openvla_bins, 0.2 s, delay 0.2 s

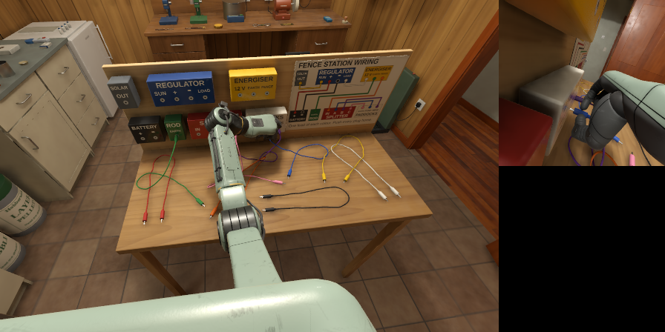R 78 -127 892, 28 29 91, 94 -29 -20, 5, tips 23 38 129, 24 70 131, 8 54 77, -13 52 68. Base. Head 83 48. Camera 682, 0 -67 -74

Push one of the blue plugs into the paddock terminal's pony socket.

128 128 128 128 128 128 23 128 129 128 128 128 128 128 128 130 128 127 131 128 128 128 128 128
